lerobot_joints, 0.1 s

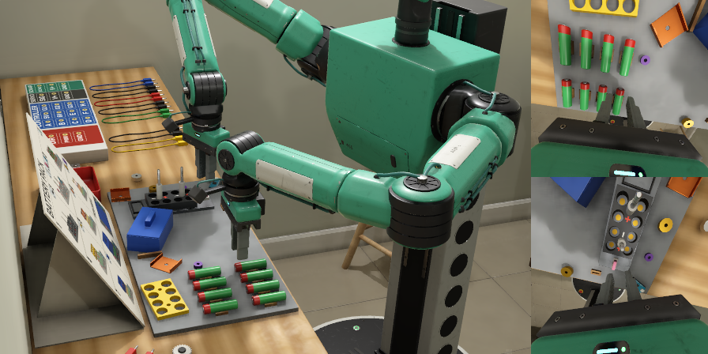R joints -48 136 39 131 101 -58 63, 430 -228 924, 1 0 -100, 14 -99 0, 21. L joints 91 27 -93 106 -90 87 -119, 532 56 914, 0 0 -100, -30 -95 0, 26. Torso joints 580. Camera 1294 1138 1767, -53 -71 -46, -81 59 3
{"right_j1.pos": -48.2, "right_j2.pos": 135.8, "right_j3.pos": 39.3, "right_j4.pos": 131.3, "right_j5.pos": 100.9, "right_j6.pos": -58.0, "right_j7.pos": 63.1, "right_grip.pos": 19, "left_j1.pos": 90.9, "left_j2.pos": 27.1, "left_j3.pos": -93.5, "left_j4.pos": 105.8, "left_j5.pos": -90.3, "left_j6.pos": 86.7, "left_j7.pos": -118.8, "left_grip.pos": 24, "t1.pos": 580.4}

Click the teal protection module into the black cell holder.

{"right_j1.pos": -48.6, "right_j2.pos": 134.3, "right_j3.pos": 39.9, "right_j4.pos": 132.1, "right_j5.pos": 100.1, "right_j6.pos": -59.0, "right_j7.pos": 54.2, "right_grip.pos": 25, "left_j1.pos": 90.9, "left_j2.pos": 27.2, "left_j3.pos": -93.5, "left_j4.pos": 105.8, "left_j5.pos": -90.3, "left_j6.pos": 86.7, "left_j7.pos": -118.8, "left_grip.pos": 24, "t1.pos": 580.6}
